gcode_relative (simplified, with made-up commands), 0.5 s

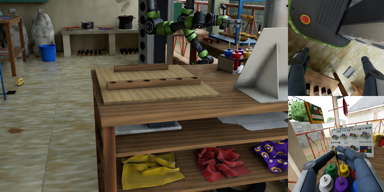R 687 -86 1033, 100 -4 -3, -4 -100 -6, 3, tips 0 -10 145, 12 9 147, -12 11 146. L 37 206 525, -38 -14 -91, -86 -31 41, 126, tips 0 75 145, 12 -74 147, -12 -74 146. Base. Camera 1647 -1392 1179, -76 55 -33, 59 81 1

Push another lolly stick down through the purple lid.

T1 G91 G1 X2.3 Y-0.4 Z-12.7 A0.3 B0.2 C0.0 S0.0
